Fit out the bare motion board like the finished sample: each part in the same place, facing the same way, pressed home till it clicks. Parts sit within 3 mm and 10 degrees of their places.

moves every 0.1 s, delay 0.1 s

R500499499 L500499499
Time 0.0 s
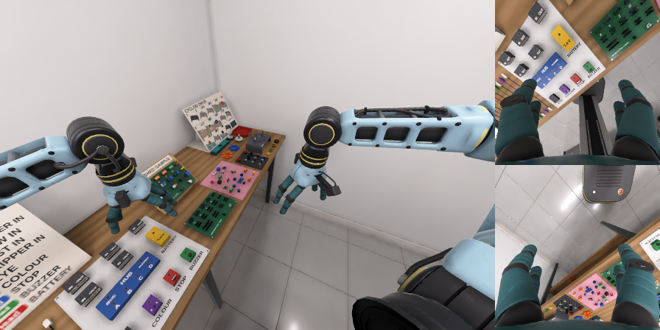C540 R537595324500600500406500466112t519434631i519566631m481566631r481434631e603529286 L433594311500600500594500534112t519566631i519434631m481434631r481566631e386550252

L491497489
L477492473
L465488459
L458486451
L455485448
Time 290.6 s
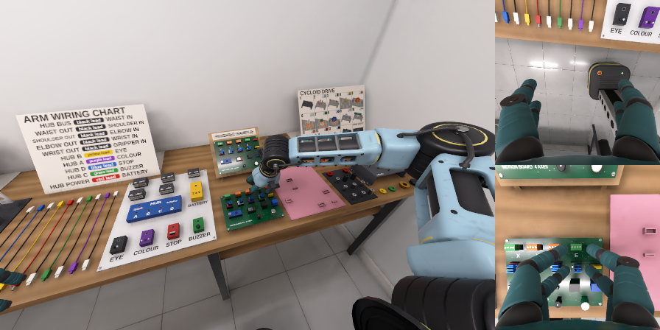C540 R512613351490593536596500527025t519479631i519521631m481520631r481480631e588547308 L389580262500600499594500534112t519566631i519434631m481434631r481566631e374555194

R501509499t500501500r500501500
Ri500499500
Rt500501500
Rt500501500i500499500
hold
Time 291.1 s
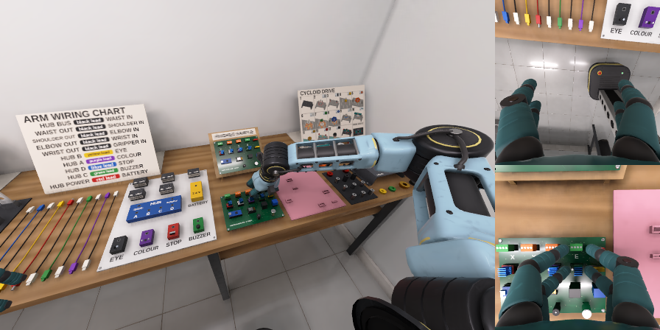C540 R512616351490593537597500526021t519481631i519519631m481518631r481481631e588547308 L389580262500600499594500534112t519566631i519434631m481434631r481566631e374555194

hold
Rt500505500i500495500r500514497
Rr500517493
Rr500517493
Rm500488498r500510497
Rm500483493r500502501
Rm500483493r500500502
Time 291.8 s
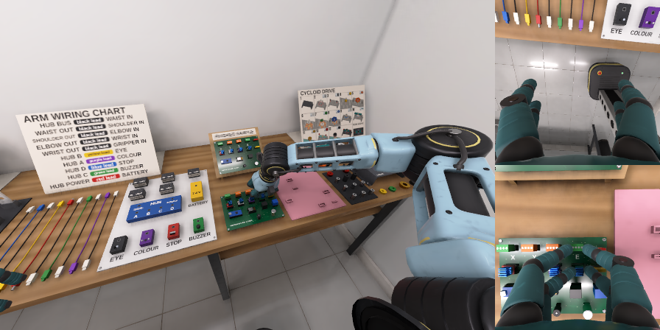C540 R512616351490593537597500526012t519486631i519514631m481515631r481490629e589548308 L390581262500600499594500534112t519566631i519434631m481434631r481566631e375555194

Rm500483493r500516492
Rm500483492
hold
Rm500483492r500517492
Rr500516492
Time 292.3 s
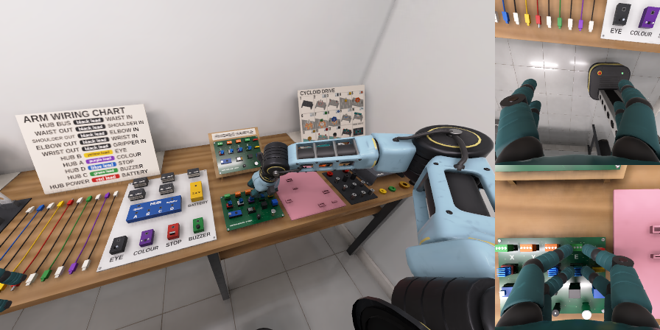C540 R512616351490593537597500526012t519486631i519514631m481512630r481489630e589548308 L389580262500600499594500534112t519566631i519434631m481434631r481566631e374555194

hold
hold
R501498499
R501496499
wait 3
R501498499m500491496r500508496
R501499499m500500499r500501500
Rt500498500i500502500m500502500r500498500
Rt500496500i500504500m500504500r500497500
R500500499
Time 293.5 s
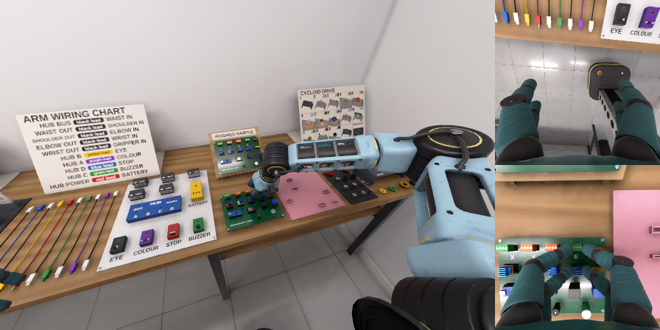C540 R512616351490592537597500526015t519485631i519515631m481515630r481486630e589548308 L389580262500600500594500534112t519566631i519434631m481434631r481566631e374555194

R500500499m500502500
R501496499r500498500
R501490499t500499500m500501500r500497500e500494499
R501486499m500502501r500497501
R499485499
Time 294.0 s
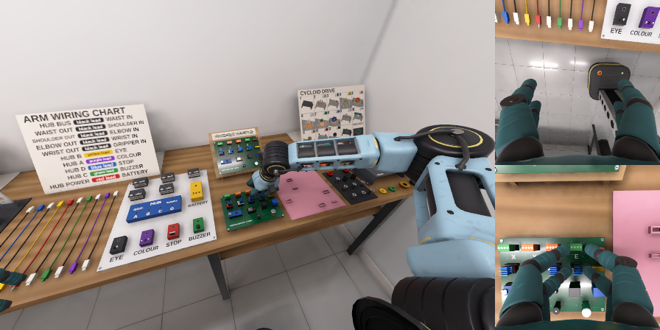C540 R512614351490592537597500526020t519482631i519518631m481517630r481483630e589546308 L389581262500600499594500534112t519566631i519434631m481434631r481566631e374555194

R488489495
R476494492
R472498492
R475500493
R485505494
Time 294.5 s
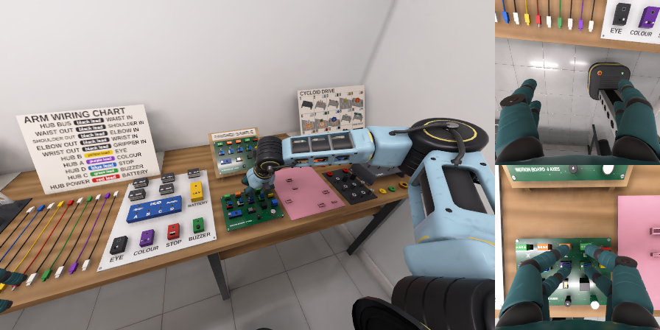C540 R504611349490593537597500526020t519481631i519518631m481518631r481482631e583544311 L389581262500600499594500534112t519566631i519434631m481434631r481566631e374555194

R493510496
R498513498
R500513499
R501510500
hold
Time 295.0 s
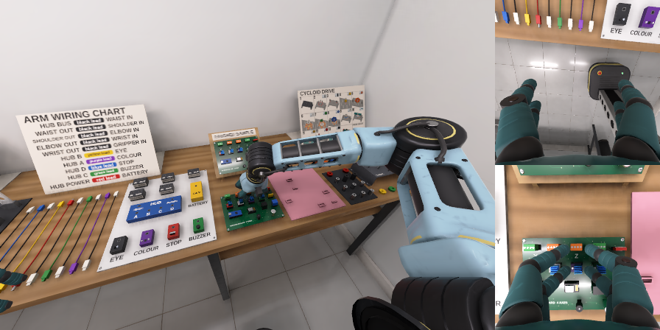C540 R502616348490593536597500526020t519481631i519518631m481518631r481482631e580546312 L389581262500600499594500534112t519566631i519434631m481434631r481566631e374555194

hold
R501500499
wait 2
Rt500505500i500496500m500486496r500514496
Rm500483493r500517493
Rt500504500m500483493r500517493
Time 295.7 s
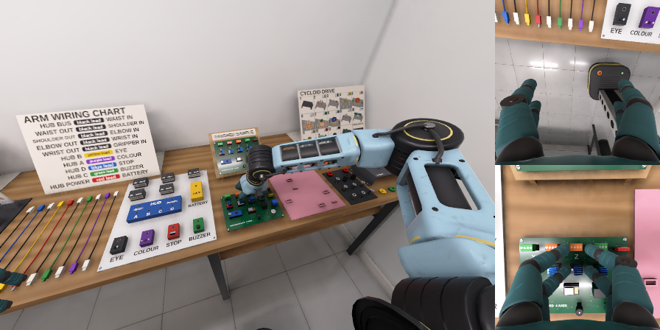C540 R502616348490593537597500526017t519483631i519517631m481514630r481487630e580546312 L389581262500600499594500534112t519566631i519434631m481434631r481566631e374555194

Rm500483492r500517492
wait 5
R501497499
R501496499
hold
hold
R501498499m500487494r500513494
R501499499m500496498r500504498
Rt500499500i500501500m500501500r500499500
Rt500496500i500504500m500503500r500497500
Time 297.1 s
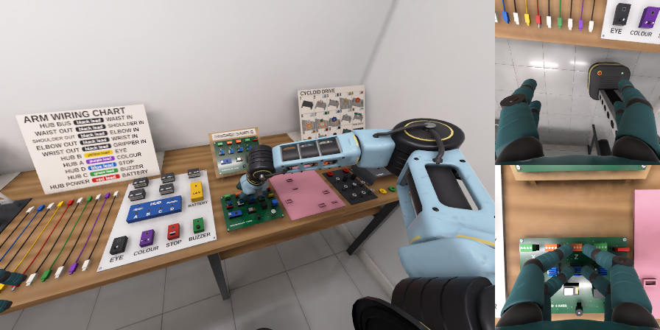C540 R502616348490592537597500526012t519486631i519514631m481514630r481487630e581546312 L389581262500600499594500534112t519566631i519434631m481434631r481566631e374555193

Rm500503500
Rr500498500
R501495499m500501500
R501490499t500499500m500501501r500498501e501493498
R501486499m500502501r500497501
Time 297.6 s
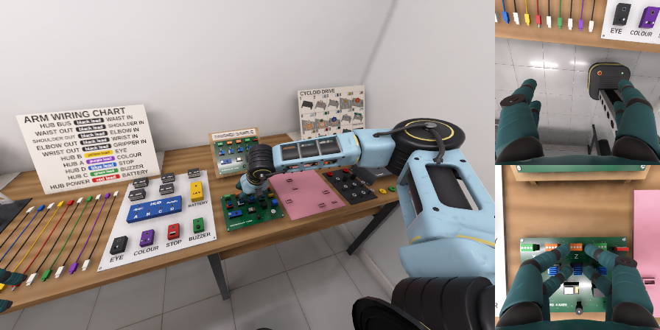C540 R502615348490593537597500526020t519482631i519518631m481516630r481485630e581546312 L389581262500600499594500534112t519566631i519434631m481434631r481566631e374555194

R499486498
R488489495
R476494493
R472498492
R476500492r500499500
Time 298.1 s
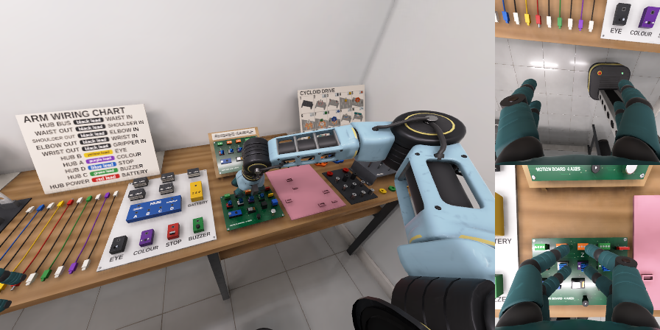C540 R497611347490593536597500526020t519482631i519518631m481518631r481482631e576543314 L389580262500600499594500534112t519566631i519434631m481434631r481566631e374555194

R485505494
R493510497m500501500
R498513498
R500513499
R501509499
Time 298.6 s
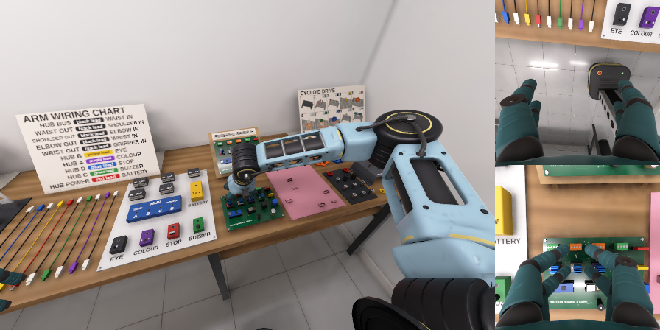C540 R493615345490593536597500526020t519481631i519518631m481519631r481482631e572544315 L389580262500600499594500534112t519566631i519434631m481434631r481566631e374555194

hold
R501502499
hold
hold
hold
Rt500505500i500496500m500492500r500508500
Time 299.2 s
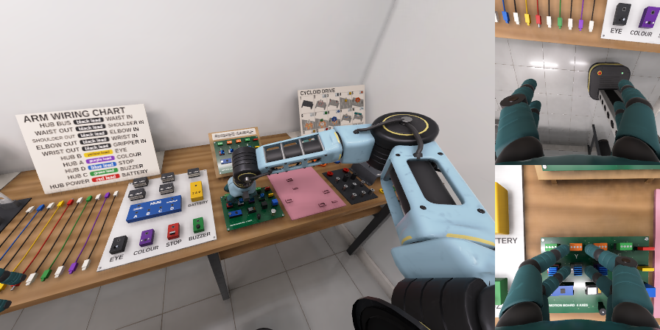C540 R493616345490593537597500526020t519481631i519518631m481519631r481482631e572545316 L389580262500600499594500534112t519566631i519434631m481434631r481566631e374555194

Rm500483493r500517493
Rt500504500m500483493r500517493
Rm500483492r500517492
Rr500516492
Rm500484492
Rr500516492
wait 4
R501498499
hold
hold
R501497499
R501496499
R501495499
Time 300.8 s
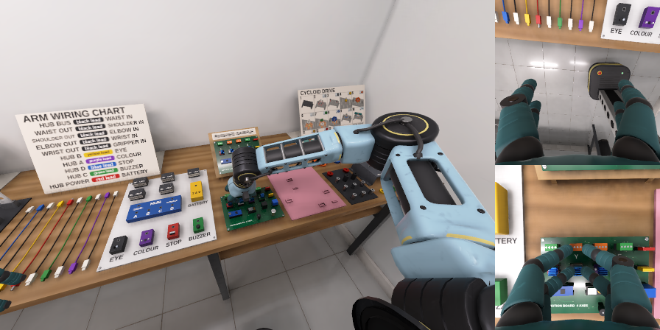C540 R493616345490593537597500526012t519486631i519514631m481512629r481488629e572544315 L390580262500600499594500534112t519566631i519434631m481434631r481566631e374555193

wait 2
R501497499m500488494r500512494
R501499499m500496498r500504498
Rt500499500i500501500m500501500r500499500
Rt500496500i500504500m500503500r500497500
hold
R501499499
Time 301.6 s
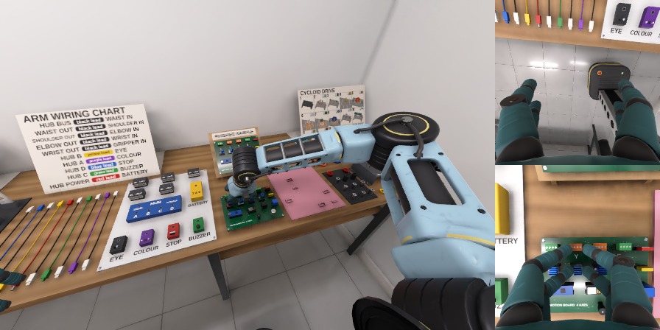C540 R493616346490592537597500526017t519483631i519517631m481515630r481486629e572545316 L389580262500600500594500534112t519566631i519434631m481434631r481566631e374555194

R501495499
R501490499t500499500m500502501r500498501
R501486499m500502501r500497501
R499486499m500502501
R488489496m500502501r500498501
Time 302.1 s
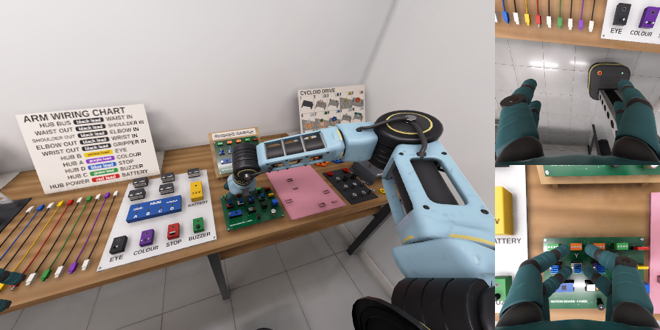C540 R493612345490592537597500526020t519482631i519518631m481517630r481483630e572543315 L389580262500600499594500534112t519566631i519434631m481434631r481566631e374555194

R477494492r500498501e475494505
R472498491e472493505
R476500492e475496504
R485505494
R493510497
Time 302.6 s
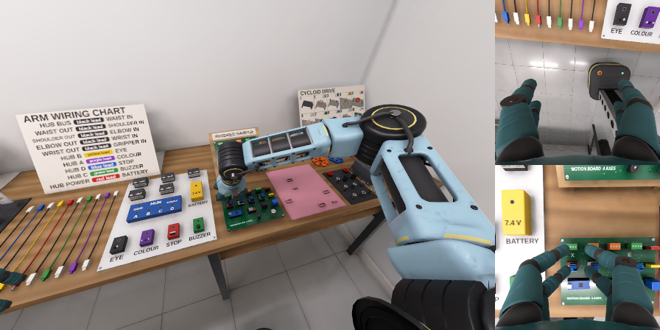C540 R484611343490593537597500526020t519482631i519518631m481518631r481482631e564541317 L390580262500600499594500534112t519566631i519434631m481434631r481566631e375555194

R499513499
R501513499
R501509500
hold
hold
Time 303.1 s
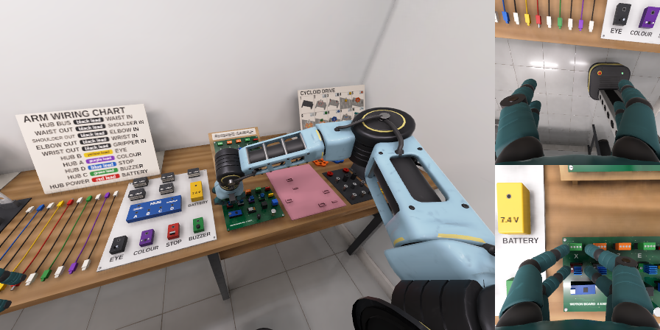C540 R483616343490593537597500526020t519482631i519518631m481518631r481482631e562543317 L390580262500600499594500534112t519566631i519434631m481434631r481566631e374555194

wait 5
R501500500
hold
hold
Rt500505500i500496500m500485496r500514497
Rm500483493r500517493
Rt500504500m500483493r500517493
Rm500483492r500517492
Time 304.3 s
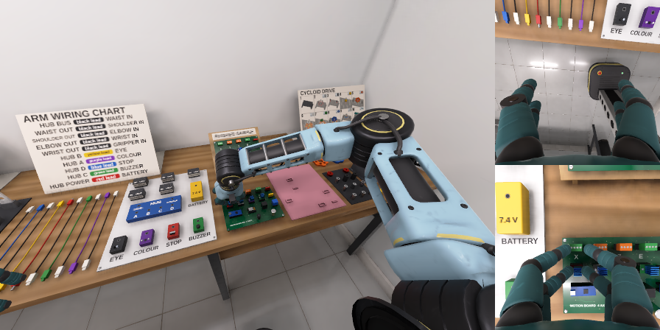C540 R483616343490593537597500526012t519486631i519514631m481512630r481488630e562544317 L390580262500600499594500534112t519566631i519434631m481434631r481566631e374555194

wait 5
R501498499
R502497499
R502496499
hold
hold
hold
R501498499m500492497r500509497
R501499499m500501500r500501500
Rt500498500i500502500m500502500r500498500
R501500499t500495500i500505500m500504500r500496500
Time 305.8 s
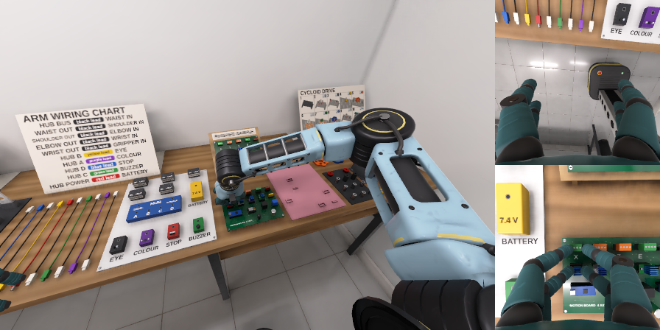C540 R483616343490592537597500526012t519486631i519514631m481514630r481486631e562543317 L390580262500600500594500534112t519566631i519434631m481434631r481566631e374555194

Rt500495500m500504500r500496500
R501500500t500496500i500504500r500497500
R501495499m500503500r500497500
R501489499
R501484499t500499500i500501500m500502501r500498501
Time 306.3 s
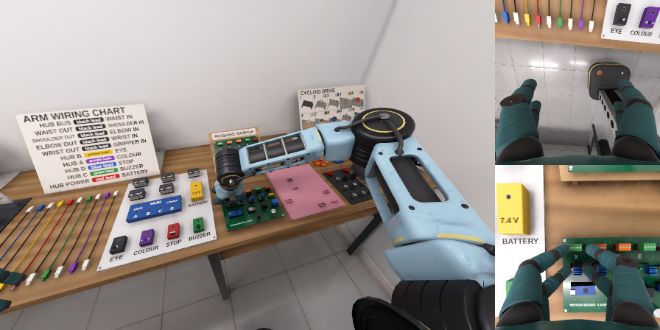C540 R483614343490593537597500526022t519481631i519519631m481518630r481482631e562543317 L390580262500600499594500534112t519566631i519434631m481434631r481566631e374555194

R501482499m500502501
R501486499
Rr500499500
hold
hold
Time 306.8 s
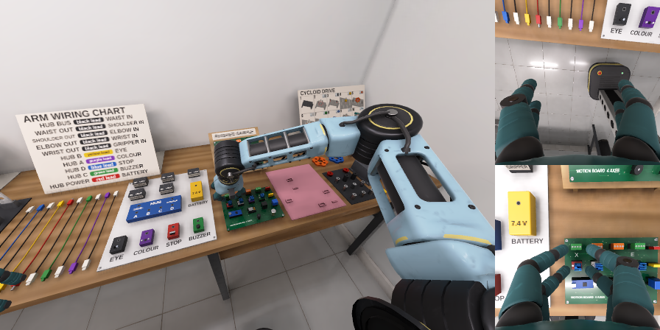C540 R483610343490593537597500526024t519480631i519520631m481520631r481480631e563541317 L389580262500600499594500534112t519566631i519434631m481434631r481566631e374555194

hold
R509491497499500500500t500494500i500506500m500506500r500494500
R517482495497500499500t500482500i500518500m500518500r500482500
R531470491494500498500t500481500i500520500m500520500r500480500
R542463487491500498500
R549465484490500497500
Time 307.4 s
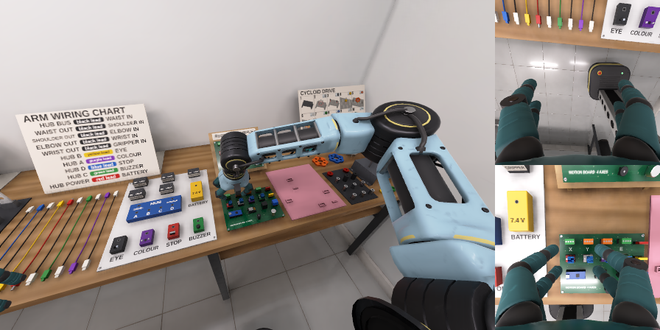C540 R491602340491594532597500526059t519462631i519537631m481537631r481463631e571539314 L390580262500600499594500534112t519566631i519434631m481434631r481566631e375555194

R550473484490500497500
R537484488t500499500
hold
hold
R503499498
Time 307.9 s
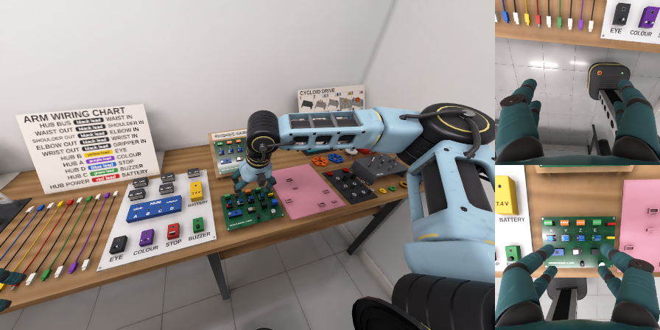C540 R503596336493597524596500526064t519460631i519540631m481540631r481460631e583539309 L389580262500600499594500534112t519566631i519434631m481434631r481566631e374555194

hold
hold
hold
hold
hold
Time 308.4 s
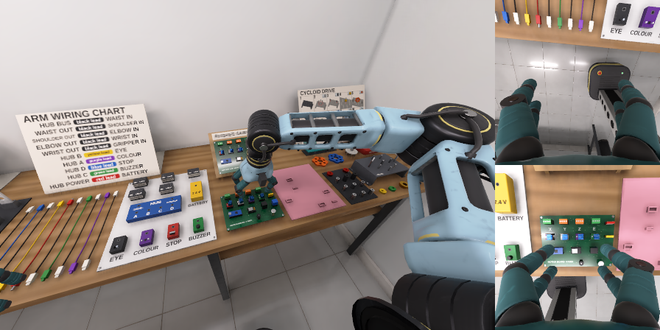C540 R504595336494597524597500526064t519460631i519540631m481540631r481460631e583539309 L389580262500600499594500534112t519566631i519434631m481434631r481566631e374555194

hold
hold
hold
hold
hold
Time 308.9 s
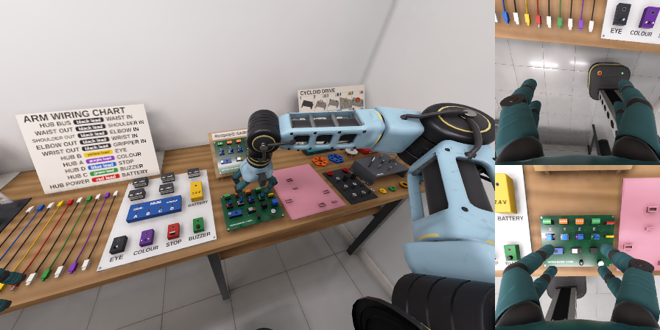C540 R504595336494597524597500526064t519460631i519540631m481540631r481460631e583539309 L389580262500600499594500534112t519566631i519434631m481434631r481566631e374555194

done
